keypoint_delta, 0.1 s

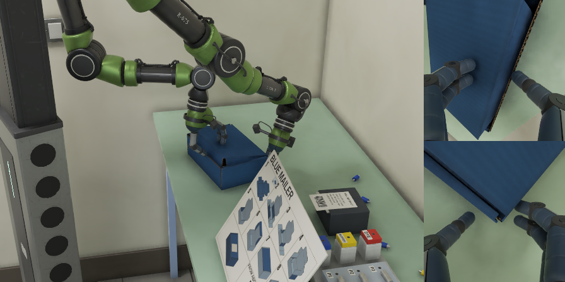R 176 990 1644, -20 94 28, 30 -22 93, 52, tips 0 -35 145, 12 34 146, -12 34 147. L 0 941 1668, 34 92 16, -75 37 -55, 50, tips 0 32 145, 12 -33 146, -12 -37 147. Base. Camera 1043, 0 48 87, 100 0 0

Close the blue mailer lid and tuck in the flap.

R509495502505503504512496510t500500500i500500500m500500500 L494513496487503495498504497t500502500m500501500
